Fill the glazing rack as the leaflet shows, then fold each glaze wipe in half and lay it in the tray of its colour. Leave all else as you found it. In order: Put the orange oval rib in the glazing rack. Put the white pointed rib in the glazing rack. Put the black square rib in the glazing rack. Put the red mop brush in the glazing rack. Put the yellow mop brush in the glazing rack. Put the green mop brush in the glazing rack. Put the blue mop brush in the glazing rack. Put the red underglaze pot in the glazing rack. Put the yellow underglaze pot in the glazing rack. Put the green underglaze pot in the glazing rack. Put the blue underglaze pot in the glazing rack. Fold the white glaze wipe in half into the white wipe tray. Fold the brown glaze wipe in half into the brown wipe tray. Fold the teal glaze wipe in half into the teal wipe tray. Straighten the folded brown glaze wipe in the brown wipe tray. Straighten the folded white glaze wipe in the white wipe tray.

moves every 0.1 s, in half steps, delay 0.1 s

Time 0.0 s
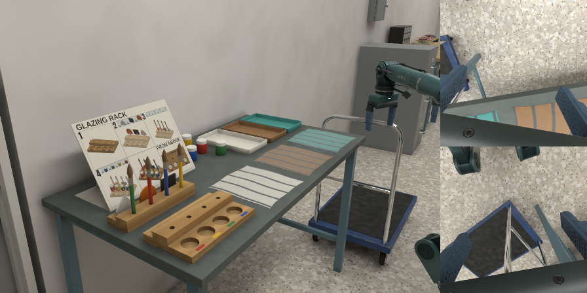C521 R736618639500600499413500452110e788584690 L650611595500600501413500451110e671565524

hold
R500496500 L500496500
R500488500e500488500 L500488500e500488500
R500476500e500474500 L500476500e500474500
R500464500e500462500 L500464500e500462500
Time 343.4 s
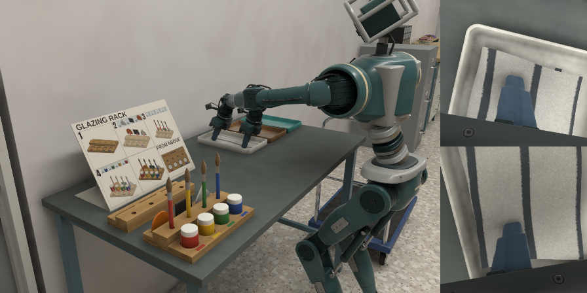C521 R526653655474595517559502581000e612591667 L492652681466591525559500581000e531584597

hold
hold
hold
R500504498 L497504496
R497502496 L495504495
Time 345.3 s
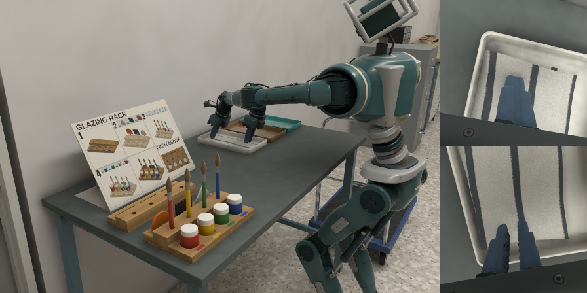C521 R531645653475596515560503580012e614588673 L491648679466591524559501581000e529581595

R554470507493500495508 L520486509500498500500
R554470509493500495500 L526494512
R555470511495500493508 L526498512
R557470515495500493500 L526500512
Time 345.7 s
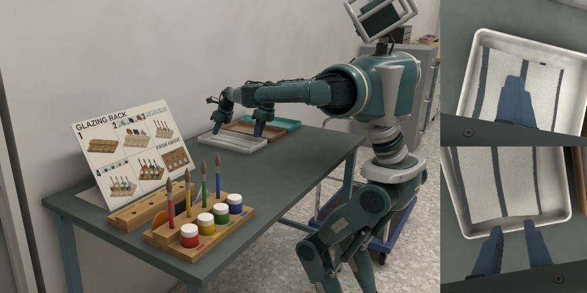C521 R542638653478597511560505580026e621587683 L494644680466591524558500581000e529580595

R558472517495498495508 L528500511
R556474519495498495500 L529498513
R552472520497500492507 L529496513
R550474520497500492500e532484531 L529498513
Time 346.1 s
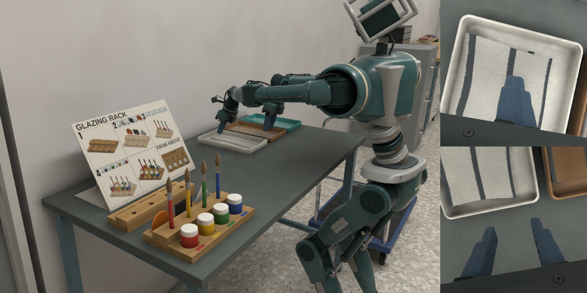C521 R556631657482598507559505581046e630586693 L501644683466591524558501581000e531580597

R550474522497500492508 L526498512
R553478523497500492500 L526498512
R553478525496500490507 L527500514
R555478527496500490500 L527500514
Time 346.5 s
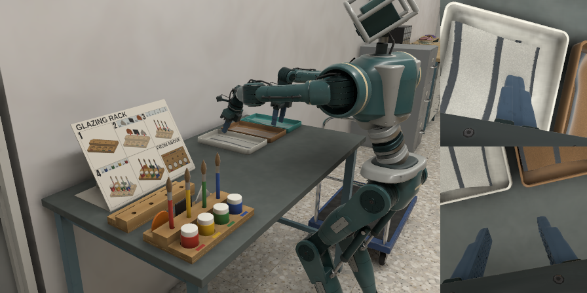C521 R565626661486599505559504580057e636584698 L506643685466591524558501581000e532579599

R556478529496500490507 L524502510
R554482529498500490500 L524508508
R550482530498500490506 L522516508e508500509
R550482530498500490500e538476522 L517522505
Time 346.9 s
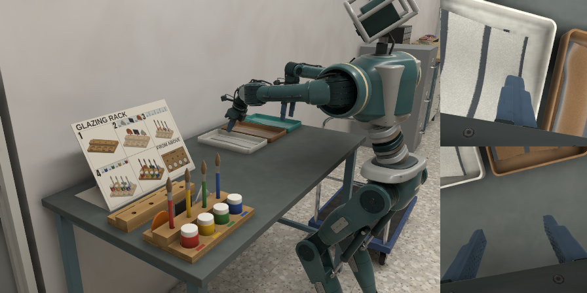C521 R577622667493600503560502580071e644582703 L511644688466591524558501581000e533580601

R547482528496500490503e538464522 L511522502
R536486522497500492500e531472517 L506518501
R525490514 L504516501
R514494508
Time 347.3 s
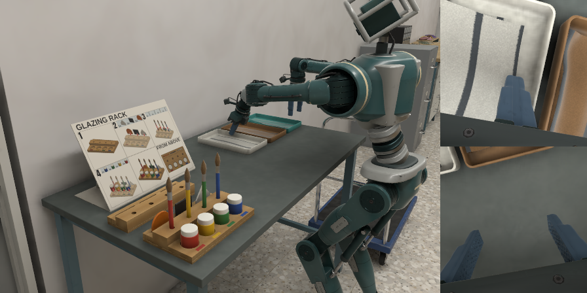C521 R586618673499600501560500580080e652577708 L514648689466591524558501581000e534581602

R505498503500500498500
hold
hold
L500504498
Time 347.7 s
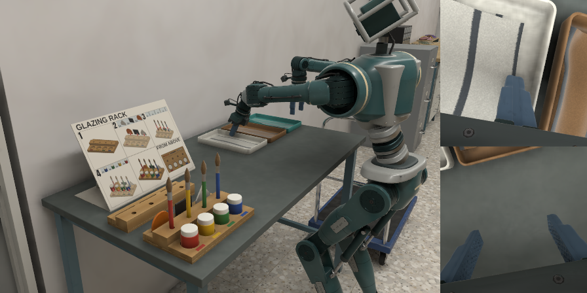C521 R588618674500600501560500580080e653576708 L514649689466591524558501581000e535581603

L499508496
L499512496
L498510498
L500506500
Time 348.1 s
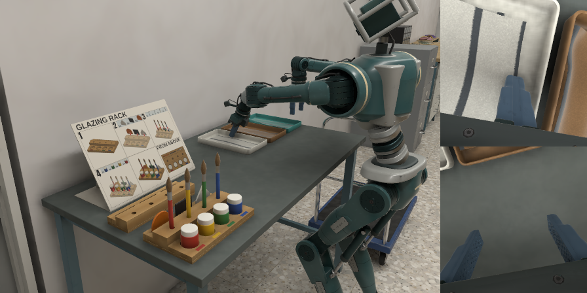C521 R588618674500600501560500580080e653576708 L514651688466591524558500581000e535582602

hold
hold
hold
L500502500
L498504502
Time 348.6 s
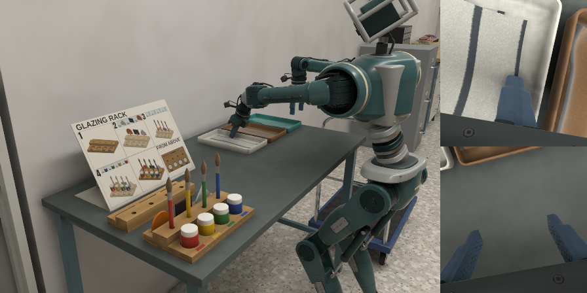C521 R588618674500600501560500580080e653576708 L514651688466591524558500581000e535583602

L498504502
L498504500
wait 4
L498504498
L495504497
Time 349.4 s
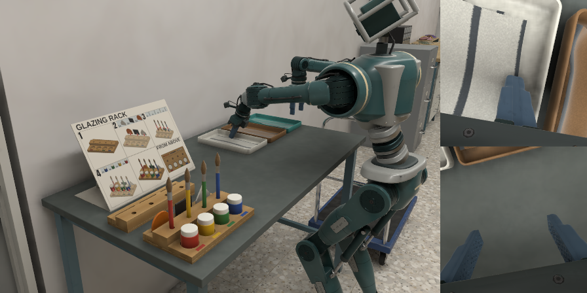C521 R588618674500600501560500580080e653576708 L514652689466591524558500581000e535583603

L495504493
L494504491
L492504491
L495504493
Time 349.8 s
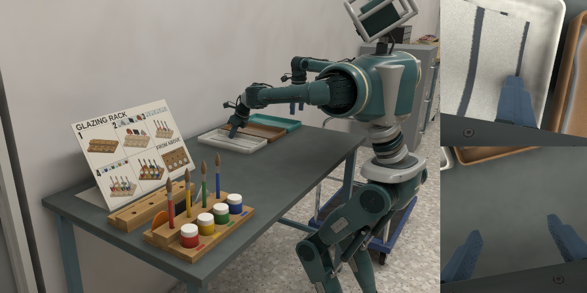C521 R588618674500600501560500580080e653576708 L512652687466591524558500581000e534583601

L495504493
L494504491
L492504491
L492504491
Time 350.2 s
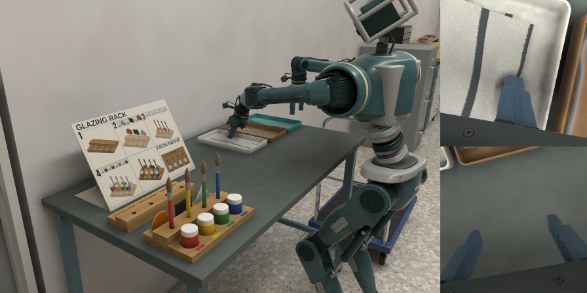C521 R588618674500600501560500580080e653576708 L512652686466591524558500581000e533583600

hold
L497504496
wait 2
L500504498
L500496500500500500500
L500486500
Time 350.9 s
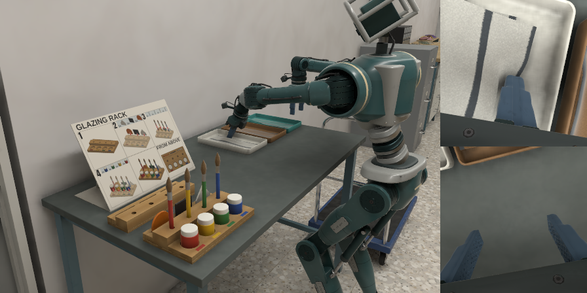C521 R588618674500600501560500580080e653576708 L511652685466591524558500581000e533583599

L502470498500502498514
L501454494500502498507
L505446483499500496512
L513448469495500495500
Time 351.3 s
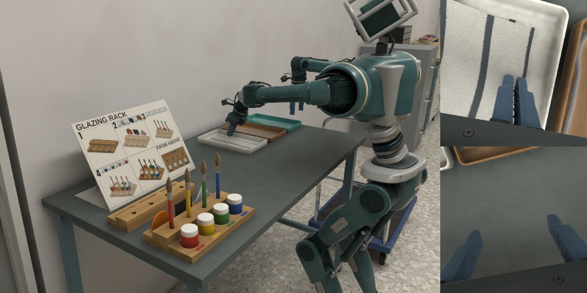C521 R588618674500600501560500580080e653576708 L511646685467591525559500581004e531580598

L517454457495500493515
L521460448492500491500
L523464443492500489508
L525464445492500489500
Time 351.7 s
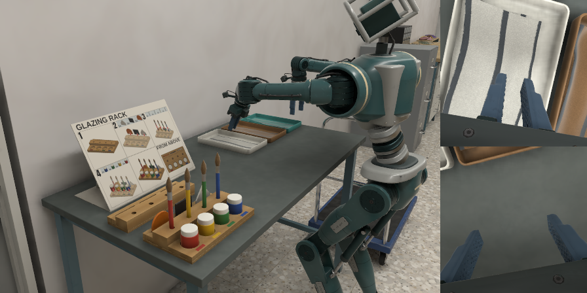C521 R588618674500600501560500580080e653576708 L515635675472594521559500581024e525573588

L525466445492500491508e483474458
L527470445492500491500
L528474440492500489507
L528478438492500489500
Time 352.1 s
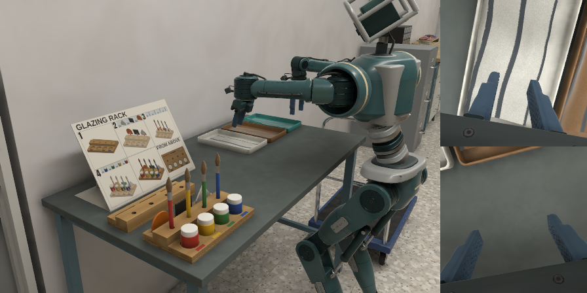C521 R588618674500600501560500580080e653576708 L520628663478596516559500581040e522569579

L528478438492500491507
L530480440492500491500
L530484440492500491505
L530486440494500491500
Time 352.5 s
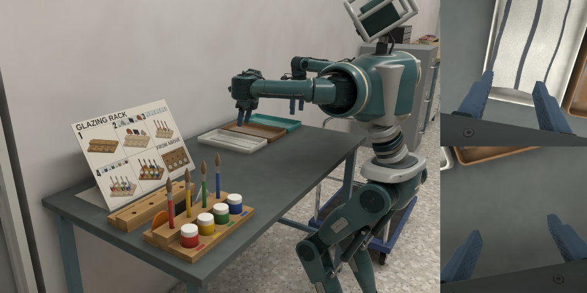C521 R588618674500600501560500580080e653576708 L526624652483598512559500581049e520568571

L528488440494500491506
L528490440492500491500e497488458
L528492440492500491506
L530490438492500491500
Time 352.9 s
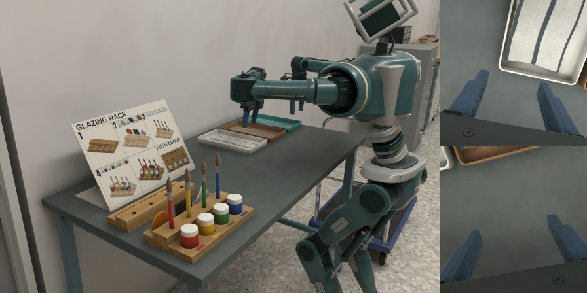C521 R588618674500600501560500580080e653577708 L533622638490599507559500581065e519566560

L530486438494500491506
L532486438494500491500
L532488440493500493505
L531490442493500493500
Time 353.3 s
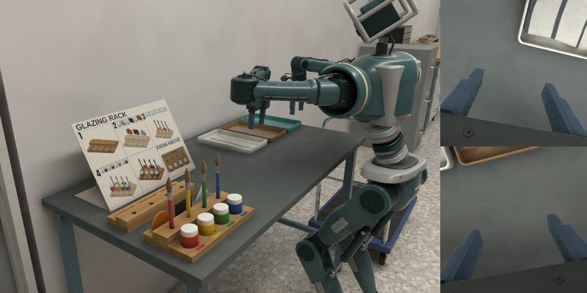C521 R588618674500600501560500580080e653576708 L539619625496600504559499580076e519566550

L526492449495500493500
L520494462497500494500
L512496478497500496500
hold
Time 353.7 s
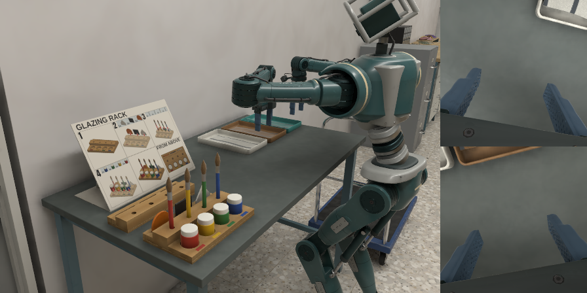C521 R588618674500600501560500580080e653576708 L544617616500600501559499580077e520566544

L500500498498500498505
hold
hold
hold
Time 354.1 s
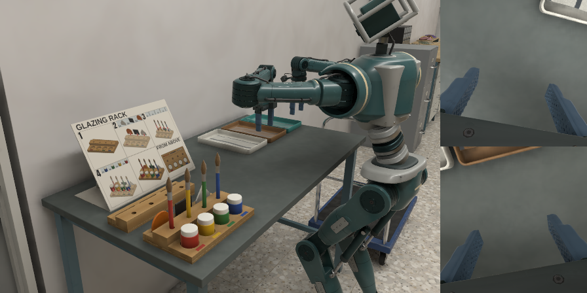C521 R588618674500600501560500580080e653576708 L544617615501600499559500580082e520566544

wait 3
L500500500500500500503
hold
L500500500500500500494
hold
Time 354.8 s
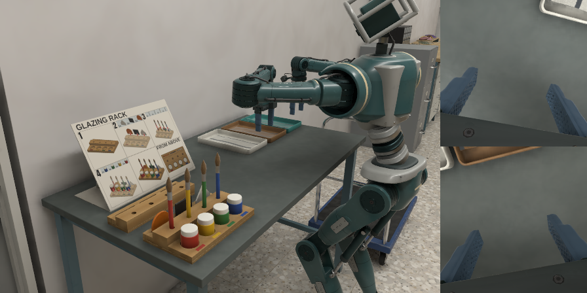C521 R588618674500600501560500580080e653576708 L544617615501600499559500580085e520566544

hold
hold
hold
hold
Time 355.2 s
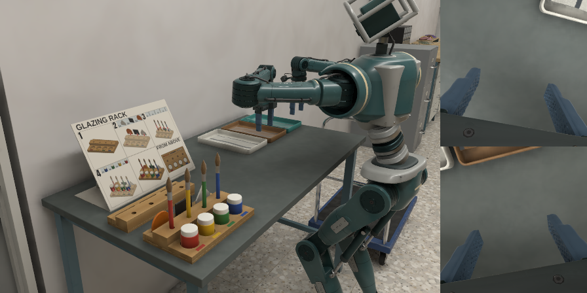C521 R588618674500600501560500580080e653576708 L544617615501600499559500580080e520566544

hold
hold
hold
hold
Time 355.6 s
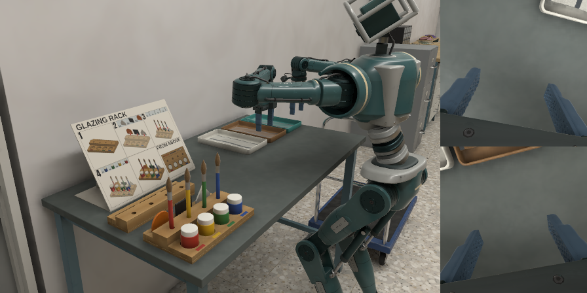C521 R588618674500600501560500580080e653576708 L544617615501600499559500580080e520566544

done
